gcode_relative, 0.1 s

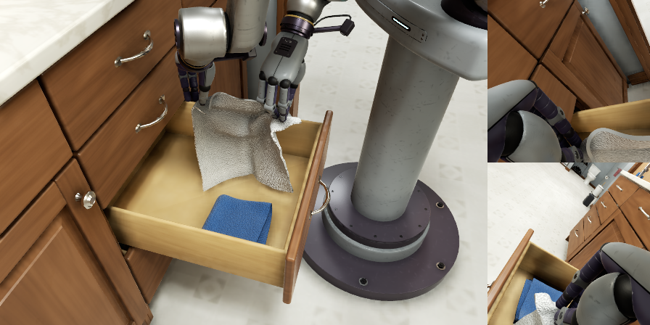R 359 79 621, 9 4 -99, 67 73 10, 0, tips 18 42 137, 23 58 139, 6 56 138, -12 53 134. L 510 -24 622, 7 -10 -99, -4 99 -10, 0, tips 18 -41 136, 23 -57 138, 6 -56 140, -12 -53 134. Camera 559 676 1097, -14 -70 -70, -97 23 -4

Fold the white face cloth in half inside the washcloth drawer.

T1 G91 G1 X7.5 Y13.6 Z11.0 A0.8 B-0.4 C2.1 S0.0
T2 G91 G1 X8.6 Y14.0 Z10.7 A-0.8 B-0.4 C-0.2 S0.0
